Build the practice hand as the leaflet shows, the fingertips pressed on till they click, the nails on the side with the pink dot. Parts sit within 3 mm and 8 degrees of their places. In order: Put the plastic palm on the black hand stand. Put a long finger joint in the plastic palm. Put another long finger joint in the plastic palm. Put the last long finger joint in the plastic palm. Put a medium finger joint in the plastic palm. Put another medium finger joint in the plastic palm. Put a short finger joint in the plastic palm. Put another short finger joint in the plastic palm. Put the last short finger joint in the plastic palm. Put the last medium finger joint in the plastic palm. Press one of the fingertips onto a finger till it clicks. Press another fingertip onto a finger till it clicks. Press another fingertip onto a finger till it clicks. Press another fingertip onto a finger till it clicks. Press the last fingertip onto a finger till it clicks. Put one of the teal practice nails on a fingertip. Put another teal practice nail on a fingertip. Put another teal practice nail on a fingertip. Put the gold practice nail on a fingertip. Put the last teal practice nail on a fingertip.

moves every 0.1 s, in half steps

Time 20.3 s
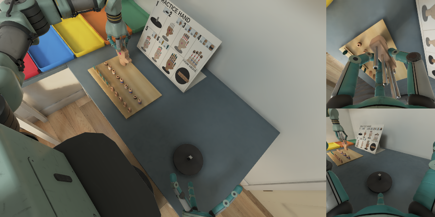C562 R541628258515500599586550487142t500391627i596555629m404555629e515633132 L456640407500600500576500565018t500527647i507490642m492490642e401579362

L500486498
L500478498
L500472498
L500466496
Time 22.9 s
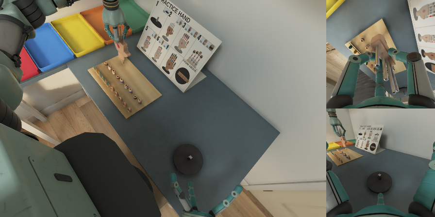C562 R541628258515500599586550487142t500391627i596555629m404555629e515633132 L456628408503600499576499565019t500528647i508491643m491491642e400574363

L496532496498500494500
L498526496
L498520496500500496500
L498518496
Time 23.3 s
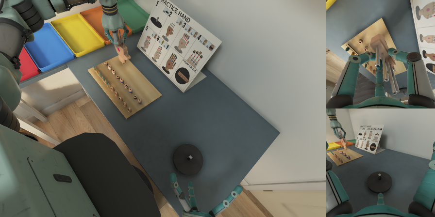C562 R541628258515500599586550487142t500391627i596555629m404555629e515633132 L455633407506600498576496565019t500528647i508491642m491491642e398576362

L498520498
hold
Lt500474489i487512489m512511490
hold
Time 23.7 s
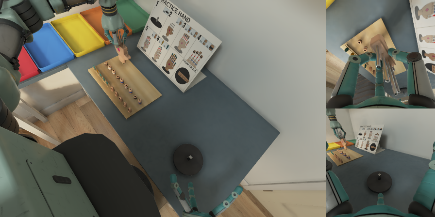C562 R541628258515500599586550487142t500391627i596555629m404555629e515633132 L455633407507600499576495565018t500527646i506490642m492490641e398576362

hold
Lt500476490i490515491m509513492
hold
L494514496
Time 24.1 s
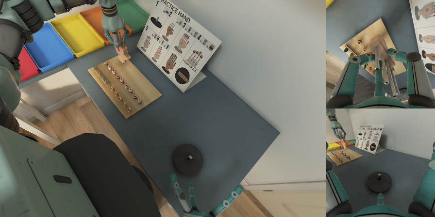C562 R541628258515500599586550487142t500391627i596555629m404555629e515633132 L455633407507600499576495565018t500526646i505489641m493489641e398577362

L494516496
L496518498
L498520498
L498498500500500500500i490514491m510513492
L498496498498500502500
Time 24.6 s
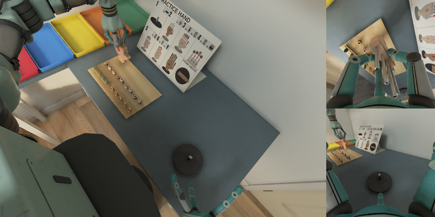C562 R541628258515500599586550487142t500391627i596555629m404555629e515633132 L455633407508600499576495565018t500526646i505489641m493489641e398577362

hold
hold
hold
hold
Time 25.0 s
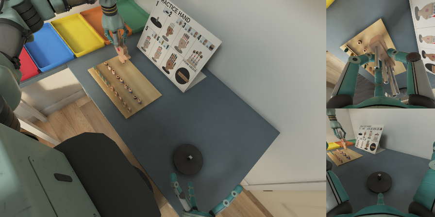C562 R541628258515500599586550487142t500391627i596555629m404555629e515633132 L455633408507600499576495565018t500526646i505489641m493489641e398576362

L498496496498500502500
L498490496
L500480496
L502470496
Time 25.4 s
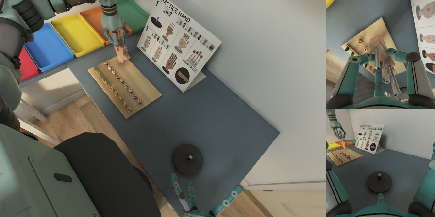C562 R541628259515500599586550487142t500391627i596555629m404555629e515633132 L455632407506600497576497565018t500526647i505489641m493489641e398576362

L502460496
L504454492
L515454483
L528460468
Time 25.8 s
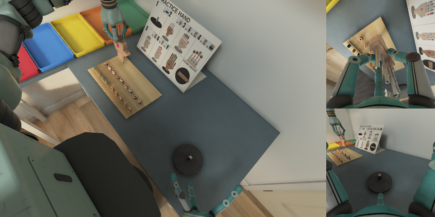C562 R541628258515500599586550487142t500391627i596555629m404555629e515633132 L456625406506600498576497565018t500526647i505489641m493489641e399573362

L543472453
L552484441
L560492432
L565496426500498500500
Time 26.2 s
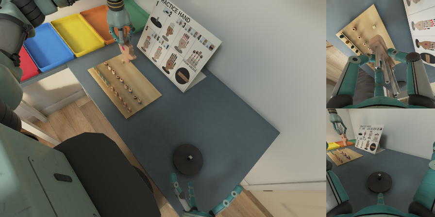C562 R541628258515500599586550487142t500391627i596555629m404555629e515633132 L465622397506600498576497565018t500526647i505489641m493489641e401573363

L567496422
L567498422
L567496422
L567494422
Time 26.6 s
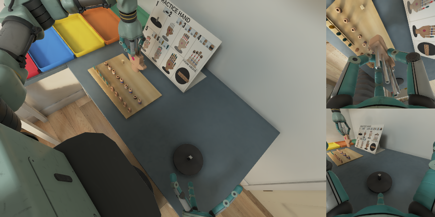C562 R541628258515500599586550487142t500391627i596555629m404555629e515633132 L478622382506600498575497566018t500526647i505489641m493489641e408575364

L565492422
L563492420
L563492418
L565494416
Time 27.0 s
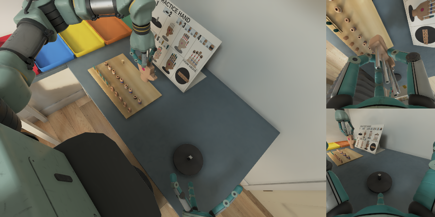C562 R541628258515500599586550487142t500391627i596555629m404555629e515633132 L491622368506600498575497566018t500526647i505489641m493489641e418576365

L563496414500498498500
L562498410
L558500409e577520491
L556500409e579520487
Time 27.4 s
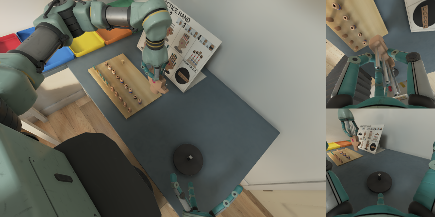C562 R541628258515500599586550487142t500391627i596555629m404555629e515633132 L503622351507600498574496567018t500526647i505489641m493489641e432579364

L554500409e581518483
L554498409
L554498409
L552498409
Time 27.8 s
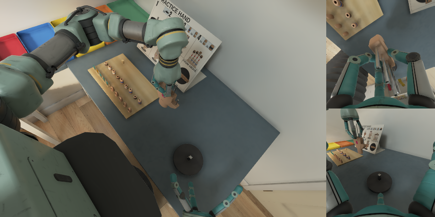C562 R541628258515500599586550487142t500391627i596555629m404555629e515632132 L513622335507600498574496567018t500526647i505489641m493489641e447581361

L550500407500498500500
L550502407e582498467
L546504407
L542504408
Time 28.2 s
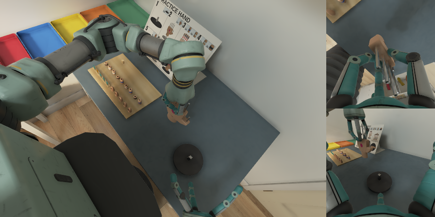C562 R541628258515500599586550487142t500391627i596555629m404555629e515632132 L523623317506600498574496567018t500526647i505489641m493489641e462581355

L541502410
L541500412e573492454
L537498418e567490456
L531498424
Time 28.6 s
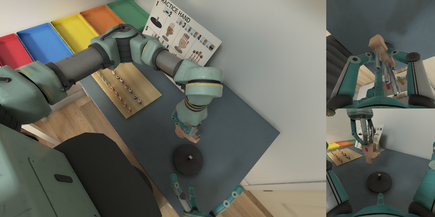C562 R541628258515500599586550487142t500391627i596555629m404555629e515632132 L531624301506600499574496567018t500526647i505489641m493489641e476581346

L526498431500498498500
L524496437
L521496445
L519496451
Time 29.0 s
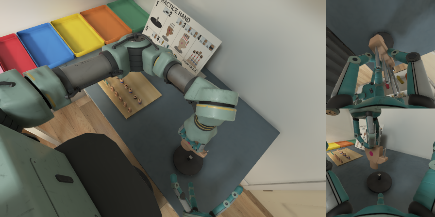C562 R541628258515500599585550487142t500391627i596555629m404555629e514633132 L537624288507600499573496568018t500526647i505489641m493489641e486581338

L517496459e530486472
L514498463e526486474
L510498471
L508498474
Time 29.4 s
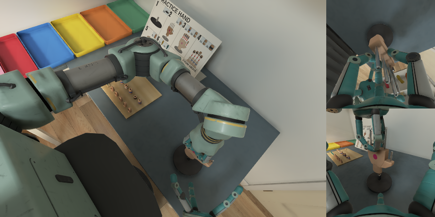C562 R541628258515500599586550487142t500391627i596555629m404555629e514633132 L540624281507600499573496568018t500526647i505489641m493489641e491579333

L503500482
L501500488
hold
L498496500
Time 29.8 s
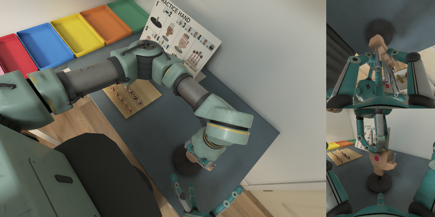C562 R541628258515500599586550487142t500391627i596555629m404555629e515632132 L541625279507600499573496568018t500526647i505489641m493489641e492579331

hold
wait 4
L496498502
L494498502
hold
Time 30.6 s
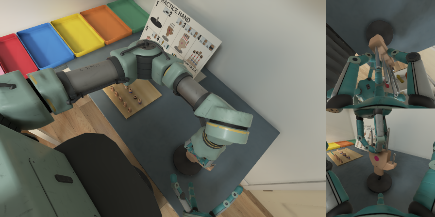C562 R541628258515500599586550487142t500391627i596555629m404555629e515632132 L541625279507600499573496568018t500526647i505489641m493489641e492579332

L496496502
hold
Li490514492m511513491
hold
hold
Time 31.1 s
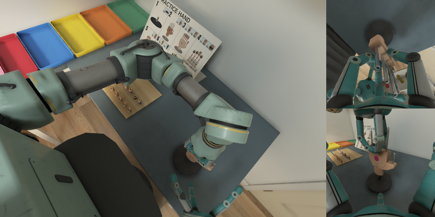C562 R541628258515500599586550487142t500391627i596555629m404555629e515632132 L541625279507600499573496568018t500526647i505489641m493489641e492579332

L496500500
L496502500500500496500
L496504500
L496504500500500494500
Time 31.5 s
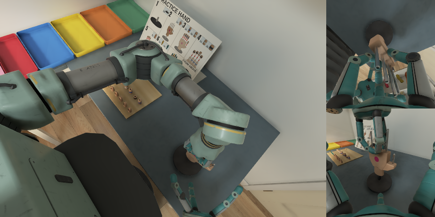C562 R541628258515500599586550487142t500391627i596555629m404555629e515632132 L541626279509600499573494568018t500526647i505489641m493489641e491580332

L494504500
L494502500500500496500
hold
hold
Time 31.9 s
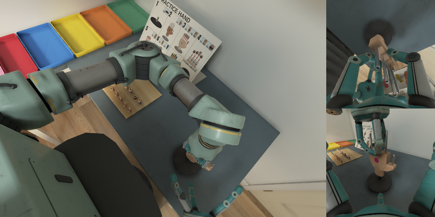C562 R541628258515500599586550487142t500391627i596555629m404555629e515632132 L541627279511599499573493568018t500526647i505489641m493489641e491581333

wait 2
L498498500
L498502500
L496504500
L496506498
L496506500
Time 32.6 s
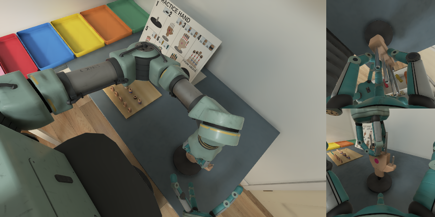C562 R541628258515500599586550487142t500391627i596555629m404555629e515632132 L541628279511599499573493568018t500526647i505489641m493489641e491582333

L498506500
L498506500
L498506498
L498506498
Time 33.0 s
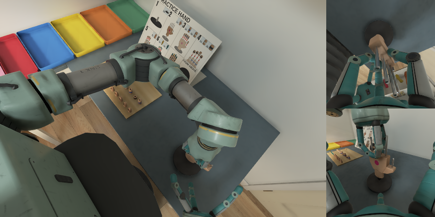C562 R541628258515500599586550487142t500391627i596555629m404555629e515632132 L541630279511599499573493568018t500526647i505489641m493489641e491583332

L498504500
L498504500
L498504500
L496506500
